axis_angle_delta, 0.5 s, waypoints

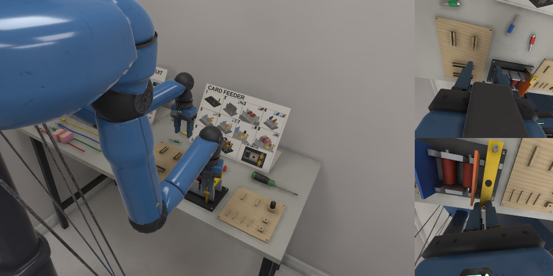R 431 -224 98, 0 0 -100, 34 -94 0, 14. L 592 -9 172, 0 0 -100, 0 -100 0, 50. Base. Camera -264 -582 855, 73 39 -57, 50 -86 5

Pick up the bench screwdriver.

right position: 0.1 -0.1 1.7; rotation: -0.21 0.07 0.98 0.2
left position: 0.0 -0.6 0.6; rotation: 0.00 0.01 1.00 6.0; gripper: 5.6
base: 0.0 0.0 -0.1
